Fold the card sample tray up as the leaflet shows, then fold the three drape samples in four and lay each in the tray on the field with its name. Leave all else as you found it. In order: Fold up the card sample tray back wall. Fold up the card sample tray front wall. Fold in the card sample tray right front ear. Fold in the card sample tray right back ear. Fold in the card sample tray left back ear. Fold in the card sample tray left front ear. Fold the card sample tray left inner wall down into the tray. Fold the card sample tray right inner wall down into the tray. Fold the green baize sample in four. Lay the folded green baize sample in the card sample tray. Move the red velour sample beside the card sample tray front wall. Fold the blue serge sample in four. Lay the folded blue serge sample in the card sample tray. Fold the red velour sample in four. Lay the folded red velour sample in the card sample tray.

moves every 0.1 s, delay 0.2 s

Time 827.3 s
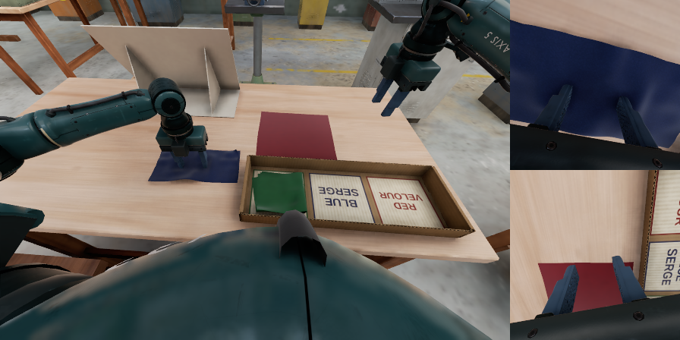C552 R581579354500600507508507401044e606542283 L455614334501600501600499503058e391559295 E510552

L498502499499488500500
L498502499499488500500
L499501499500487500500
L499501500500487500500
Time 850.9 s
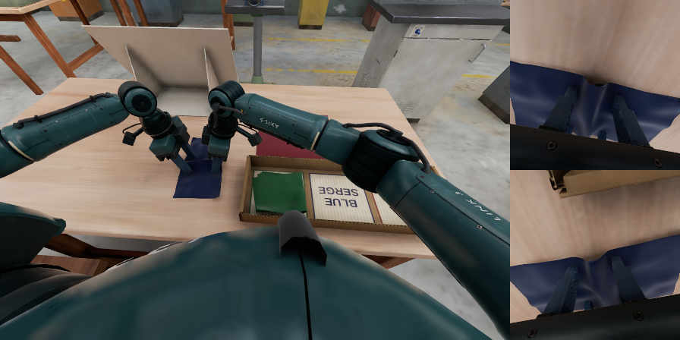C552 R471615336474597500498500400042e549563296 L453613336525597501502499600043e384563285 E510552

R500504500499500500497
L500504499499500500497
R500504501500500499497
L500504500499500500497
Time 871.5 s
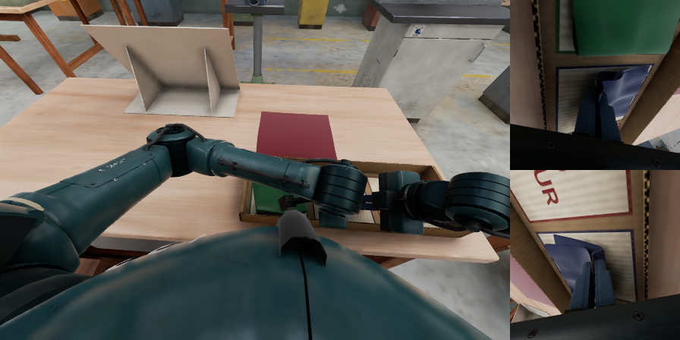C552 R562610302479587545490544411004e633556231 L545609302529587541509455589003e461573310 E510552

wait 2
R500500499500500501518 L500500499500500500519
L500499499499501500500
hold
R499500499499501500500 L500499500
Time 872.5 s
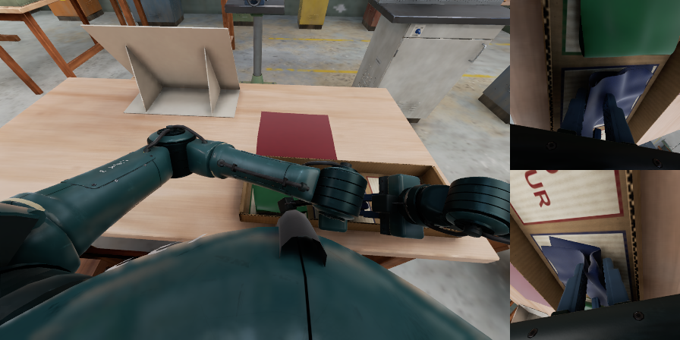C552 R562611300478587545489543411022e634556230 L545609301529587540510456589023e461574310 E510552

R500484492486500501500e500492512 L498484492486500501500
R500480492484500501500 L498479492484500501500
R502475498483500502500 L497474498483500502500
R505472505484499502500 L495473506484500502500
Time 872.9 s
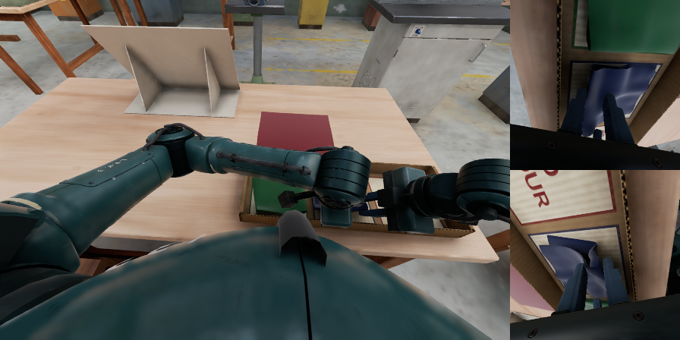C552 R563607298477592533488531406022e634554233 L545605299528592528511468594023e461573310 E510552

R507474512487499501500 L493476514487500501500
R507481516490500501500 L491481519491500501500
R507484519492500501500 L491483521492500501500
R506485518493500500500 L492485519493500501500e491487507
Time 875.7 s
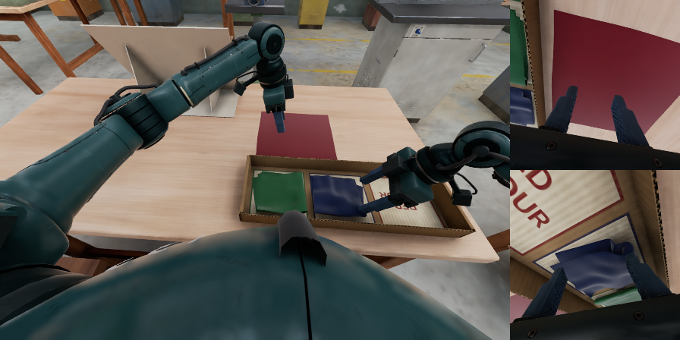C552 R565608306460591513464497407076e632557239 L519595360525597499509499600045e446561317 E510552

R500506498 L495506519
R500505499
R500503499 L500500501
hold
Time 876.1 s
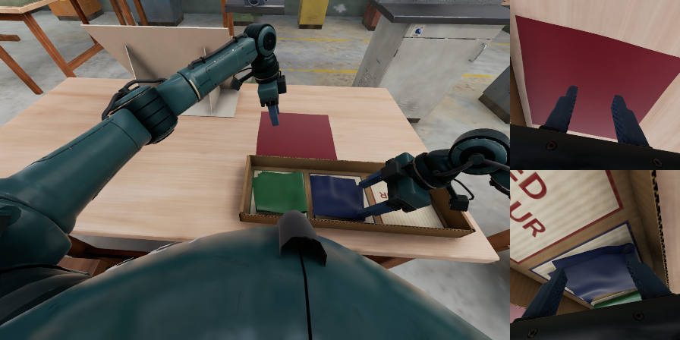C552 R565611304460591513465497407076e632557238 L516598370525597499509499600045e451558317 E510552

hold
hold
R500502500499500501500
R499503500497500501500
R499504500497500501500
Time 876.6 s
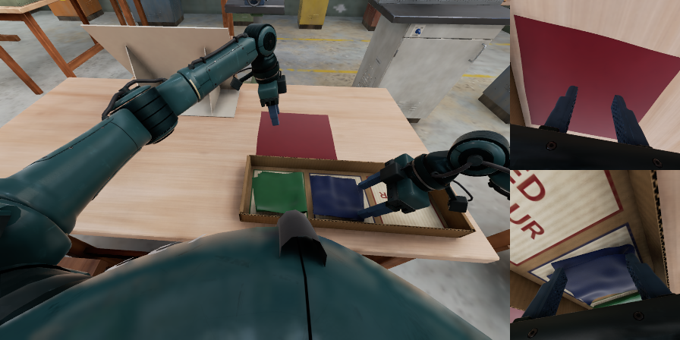C552 R565611304460591512465497407076e632557238 L517598370525597499509499600045e451558317 E510552

R499503500497500501500
R500502500498500501500
hold
R500500500
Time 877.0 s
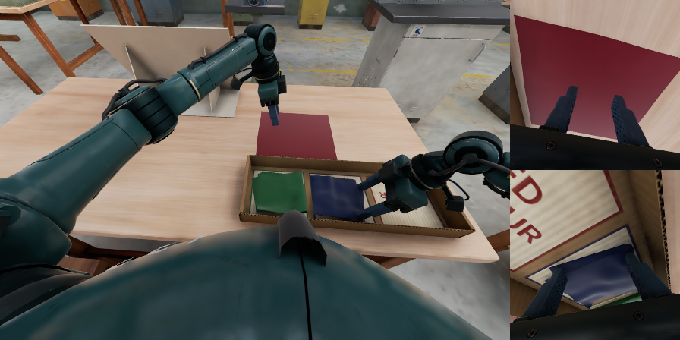C552 R565613304459591508465492407076e632558239 L516598370525597499509499600045e451558317 E510552

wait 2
R500501500
hold
R499502500
hold
R499502500
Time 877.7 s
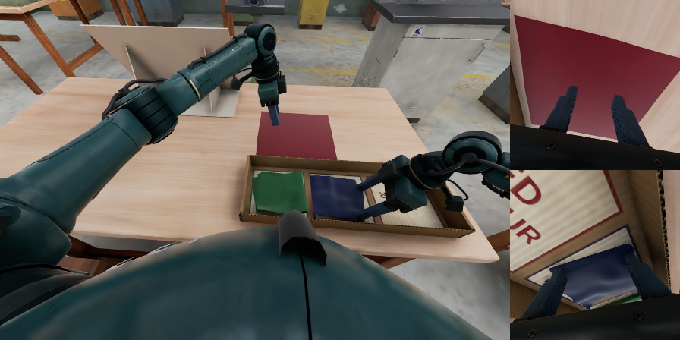C552 R565613304458591508465492407076e632558239 L516598370525597499509499600045e451558317 E510552

hold
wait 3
R500501500499499501508
R499501502500497501500
R499502503500495500500
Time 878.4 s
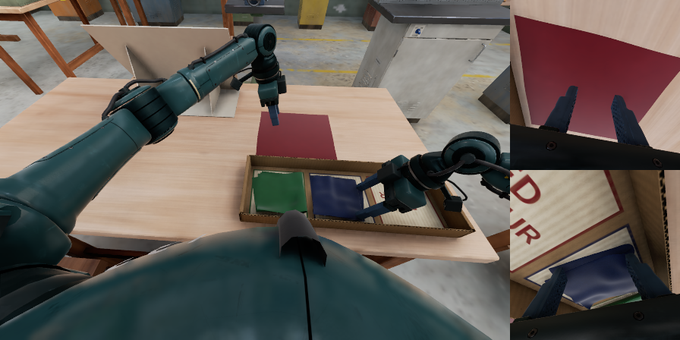C552 R565613304459591509465493407076e632558239 L516598370525597499509499600045e451558317 E510552

R499502503500495500500
R499501502500496500500
hold
hold
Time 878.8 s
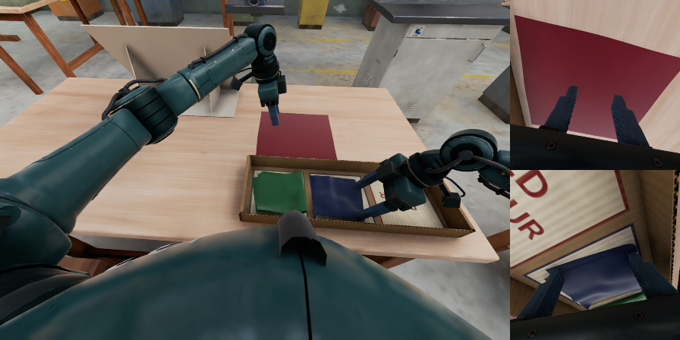C552 R565613305458590507470493405083e631559241 L516598370525597499509499600045e451558317 E510552

hold
hold
R499501501500499500510
R499501503501497500500
R498501505501496500500
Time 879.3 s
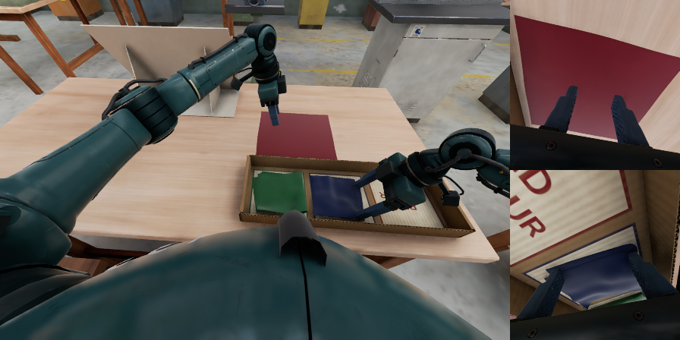C552 R564613305458590507471493404084e631559241 L516598370525597499509499600045e451558317 E510552

R498501505501495499500
R498501504
R499501502500498500500
hold
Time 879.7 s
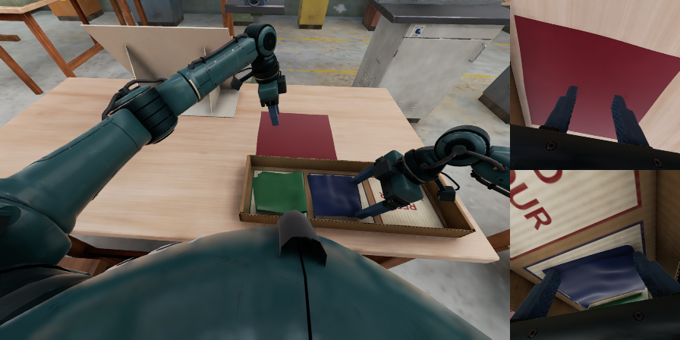C552 R564613307458591505477495403093e630560243 L516598370525597499509499600045e451558317 E510552

hold
R500501500
R500496501500500499500
R500489503499500497500
R496487505499498494500
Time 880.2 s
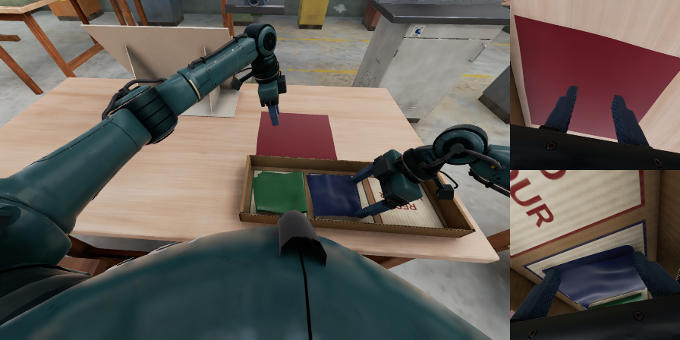C552 R564613307458591505478495403093e630560244 L516598370525597499509499600045e451558317 E510552

R491491505500495491500
R486496504501492490500
R486498504502491490500
R488501503502492492500
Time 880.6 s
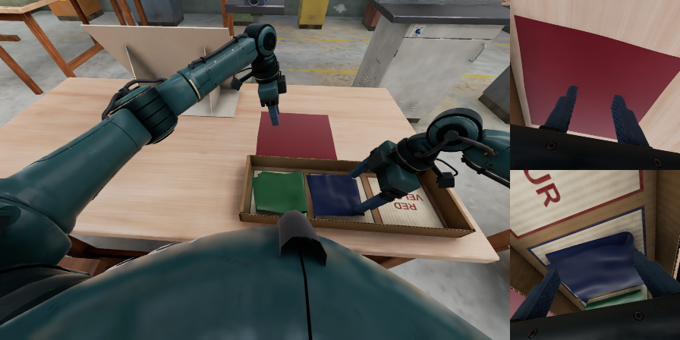C552 R561609309467594503482497402093e628560249 L516598370525597499509499600045e451558317 E510552

R493506502
R496510501
R498511500
R498508500
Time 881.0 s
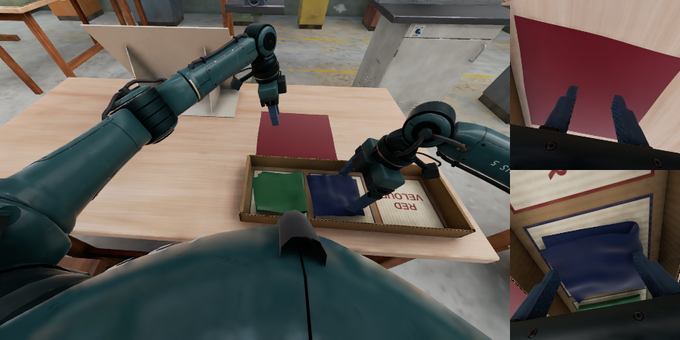C552 R557610310475597502490500400093e624561257 L516598370525597499509499600045e451558317 E510552

hold
hold
hold
hold
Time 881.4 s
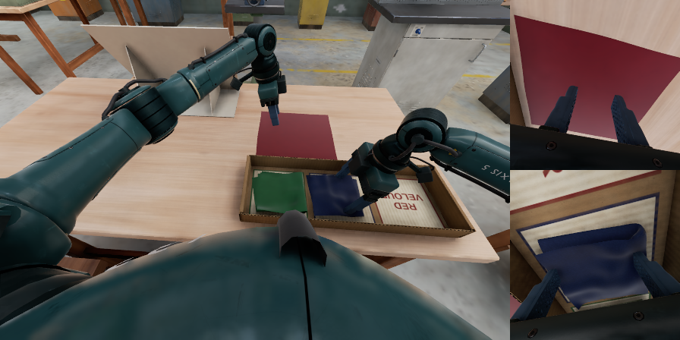C552 R557613310475597502490500400093e624563257 L516598370525597499509499600045e451558317 E510552

hold
R500501500
hold
R500501500
R500501500
R499502500
R499502500
hold
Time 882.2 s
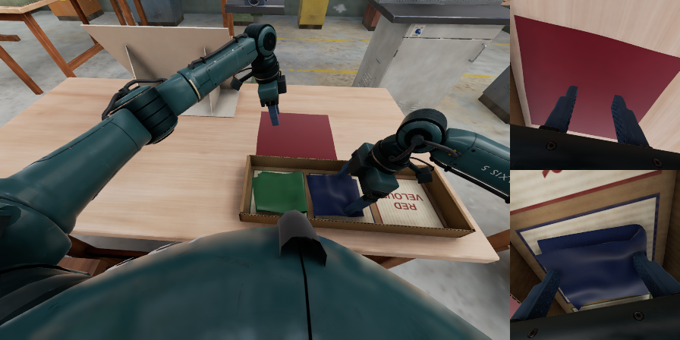C552 R557613310475597502490500400094e624563257 L516598370525597499509499600045e451558317 E510552

R500502500
hold
hold
hold
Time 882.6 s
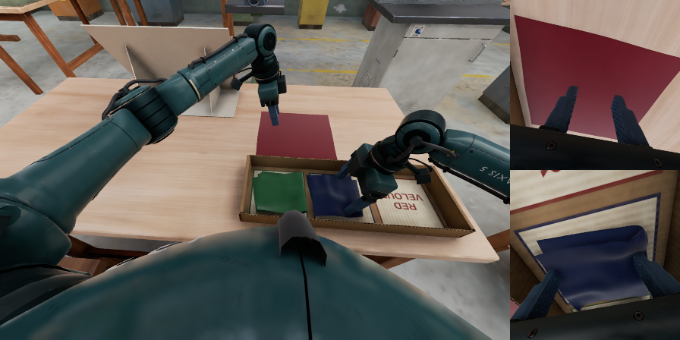C552 R556614310475597502490500400094e624563257 L516598370525597499509499600045e451558317 E510552

hold
R502501499500501500500
R504501498500502500500
R505502498500503501500
R505502498500503501500
hold
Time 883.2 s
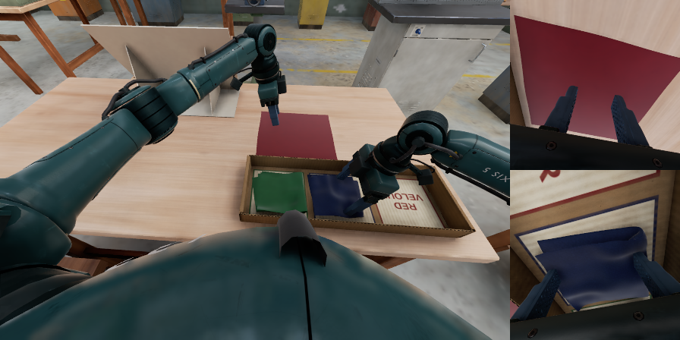C552 R557614310475597503488500401093e624563256 L516598370525597499509499600045e451558317 E510552

hold
hold
R501493500500500499490
R500482502500500499490
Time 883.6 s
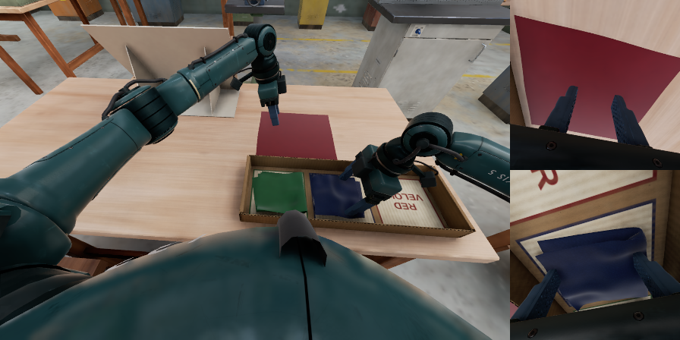C552 R558614309474596504486500401093e625562255 L517598370525597499509499600045e451558317 E510552

R499469509500498496490
R499464518499496492460
R497475529
R495489537
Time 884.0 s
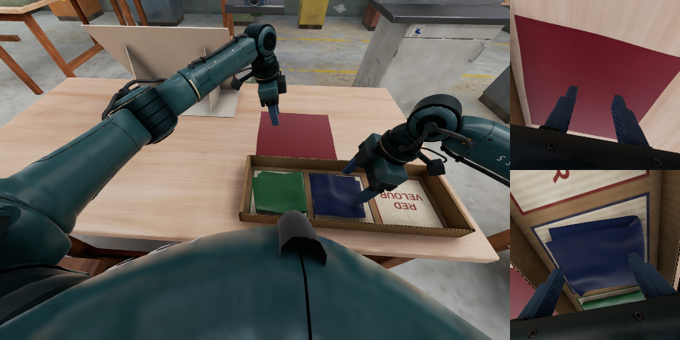C552 R558605312478597503488500401078e624560257 L516598370525597499509499600045e451558317 E510552

R494497540
R494498541 L500501500
R495497541 L499503499
R496497541 L499507499500500501500
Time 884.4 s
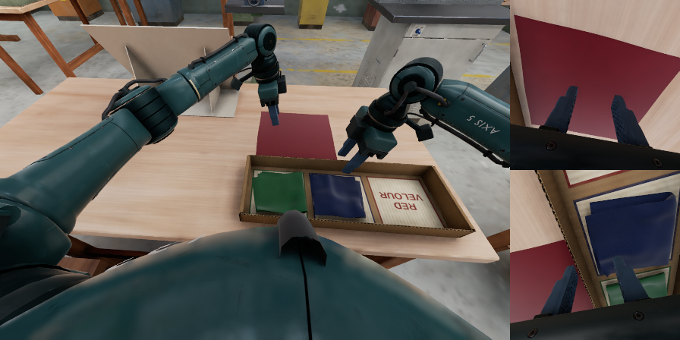C552 R556600327481598501490499401043e616558270 L516598370525597499509499600045e451558317 E510552

R496497542 L499509499
R495500542501499499500 L500509500500500501500
R495509544501499497500 L499508500500500501500
R495518545500500495500 L499508500500500501500
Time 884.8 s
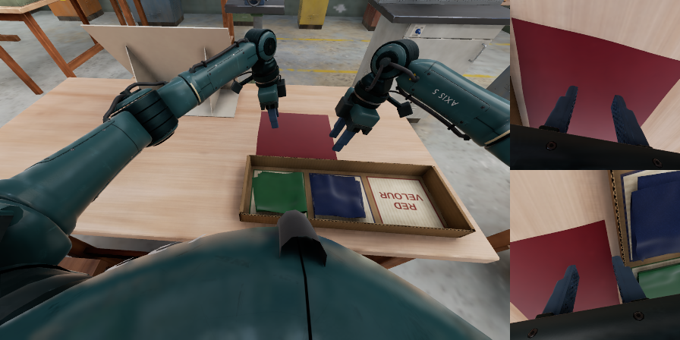C552 R554599344481598501490499401044e606557281 L516601370524597499509499600045e451559317 E510552

R495523544500500494500 L500509499500500501500
R495523541501500494500 L500509499500500501500
R497520527501500496500 L500511499500500501500
R500517512 L500513500
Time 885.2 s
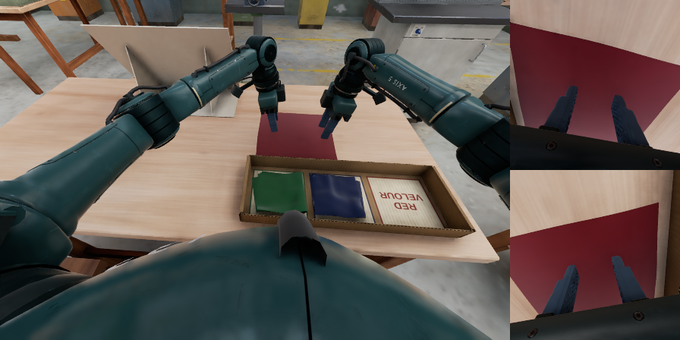C552 R552606362488599500491499400044e589555292 L516605369522598499509499600045e452560316 E510552

R502517502 L500515500
R502516500 L500515500
R501511500 L499511500
hold
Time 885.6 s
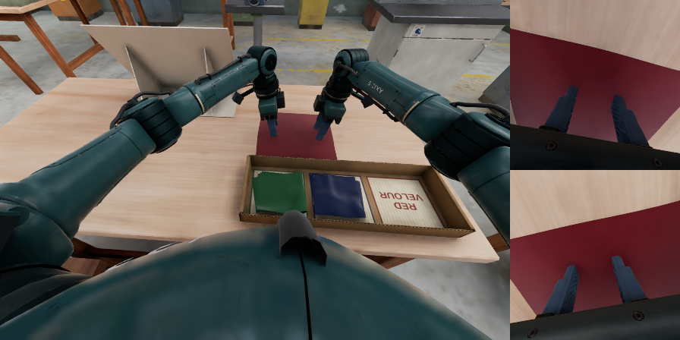C552 R551613367490599501491500400044e579555296 L516610370521598499509499600045e452562316 E510552

L500500500
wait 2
R500501500 L501501500
R500502500 L501503500
R500504500 L501504500
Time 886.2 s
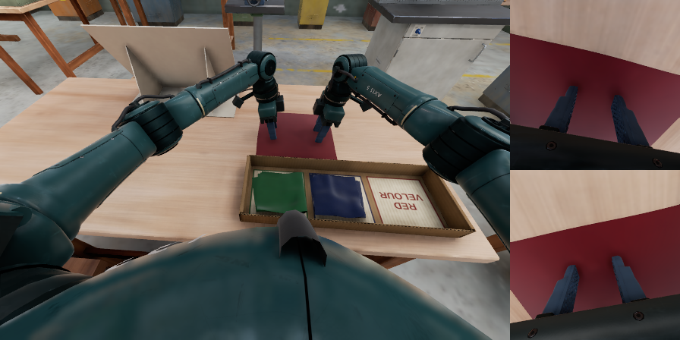C552 R552615367490600501491500400044e579557295 L516612369521598499509499600045e452564315 E510552

R500504500 L500503500
R500505499 L500503500
L501504500
L501505500
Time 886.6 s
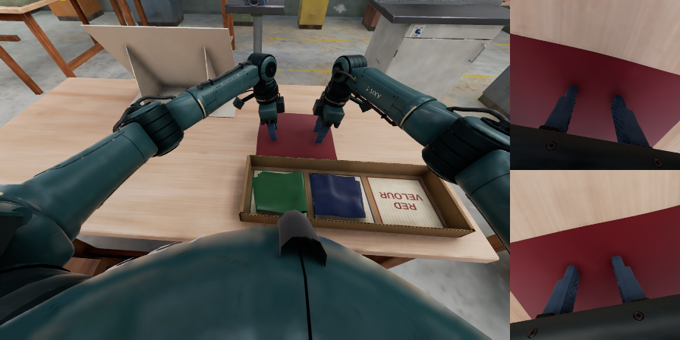C552 R552615367490599501491500400043e579557295 L516613370521598499509499600045e453564315 E510552

R500504500
hold
hold
hold
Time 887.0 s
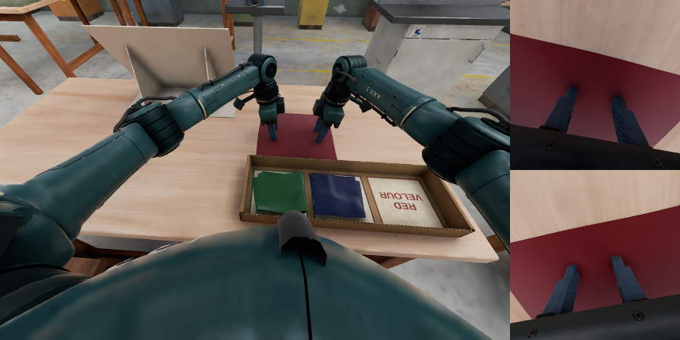C552 R552615367490600501491500400043e579557296 L516614370522598500509498600045e453564316 E510552

hold
L500504500
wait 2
R500505500500500500497 L500504500500500500497
R500504500
L500505501500500500497
R500504500499500500497
L500504501499500500497
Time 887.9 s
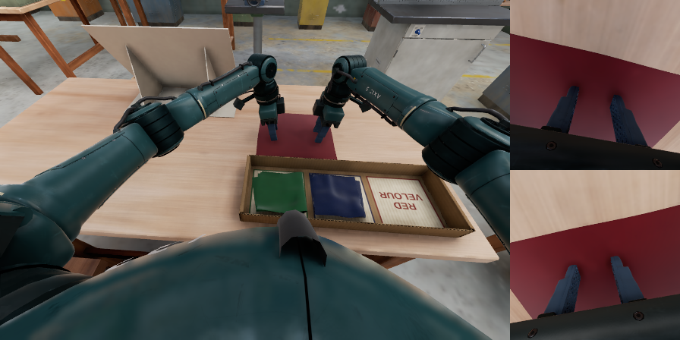C552 R552615367490600502491501400041e579557296 L516613370522598500509498600042e453564316 E510552

R500505500500500500497
L500504500500500500497
R500504499500500500497
L500505500500500501497
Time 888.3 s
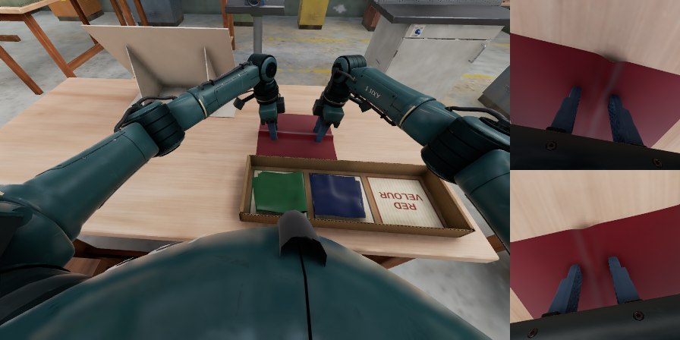C552 R552615367490600501491501400035e579557296 L517613370522598499509499600036e453564315 E510552

R500504500499500500497
R500505500 L499505500500500500497
R500505501500500500497
L499504501499499500497
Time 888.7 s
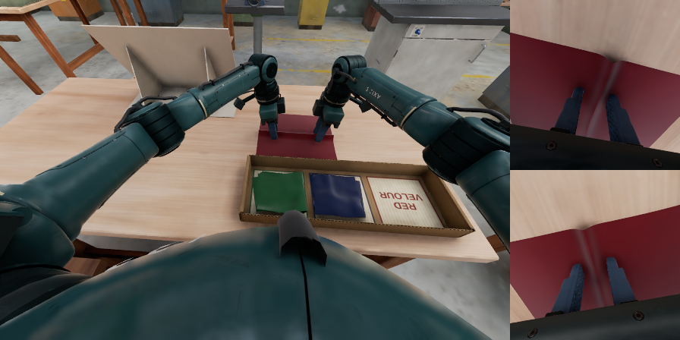C552 R552615367491600501491500400030e579557296 L517614370521598500509498600031e453564316 E510552

R500504500500500501497
L500505501
hold
R500505500
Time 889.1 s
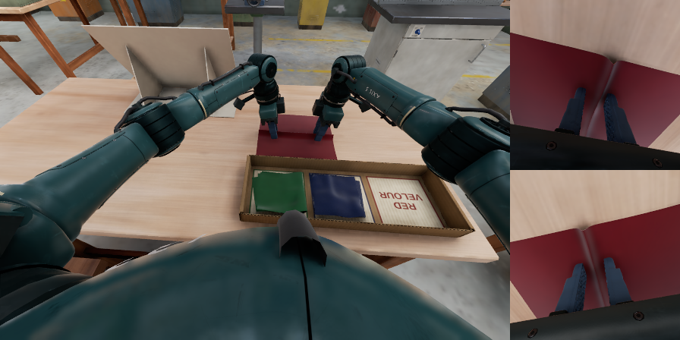C552 R551615367490600502491501400024e579557296 L517613370522598499509499600025e453564316 E510552

hold
R500505500499500500500 L499504500500500500504
R500504500499500500505
L499505501500500500497
R500505500500500500497
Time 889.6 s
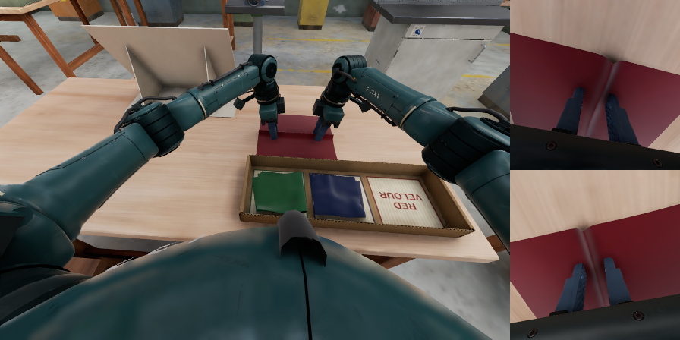C552 R551615367490600501491500400024e579557296 L517613370522598500509498600029e453564315 E510552

hold
hold
hold
hold
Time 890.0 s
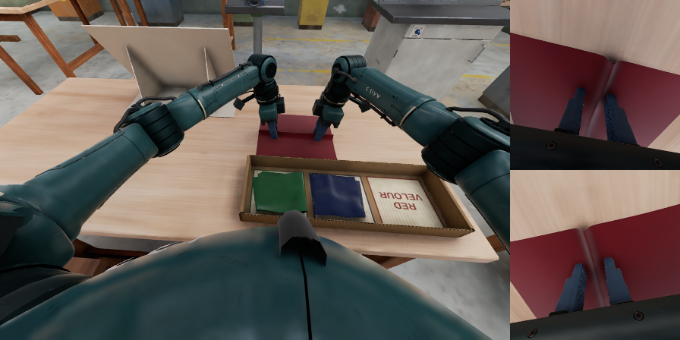C552 R551615367490600501491501400025e579557296 L517613370522598500509498600026e453564316 E510552

R501505500500500500497 L499505500500500501497
hold
R501504500499500500497
L499505501499500500497
R500505500500500500497
